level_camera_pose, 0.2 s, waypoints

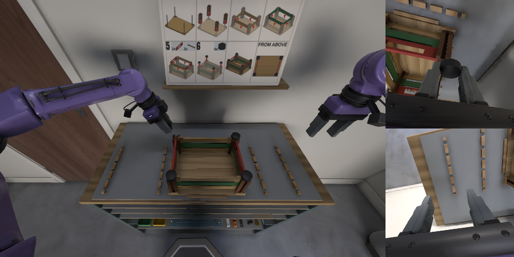R 423 338 306, 0 100 0, -100 0 1, 59. L -102 409 401, 39 92 1, -4 0 100, 34. Base. Camera 591, 0 72 69, 100 0 0
R606584327500600500400500501059 L474602350539592501496500600034 B500500500

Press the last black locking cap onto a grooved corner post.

R606584327499600500400499501059 L482604347539592498505500600000
